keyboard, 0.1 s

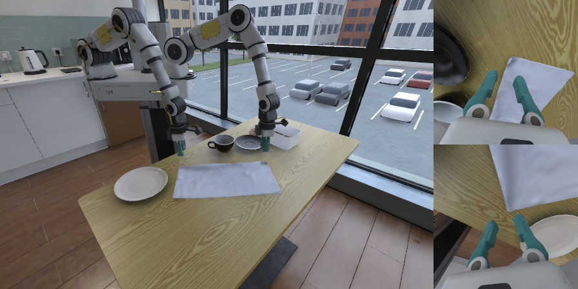R -159 450 732, 0 100 0, 7 0 -100, 28. L 199 451 756, 1 100 0, 7 -1 -100, 28. Camera 1288, -1 50 86, 100 2 0

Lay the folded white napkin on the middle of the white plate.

R> d1 f12 L> a1 f11 s4 e1 j1
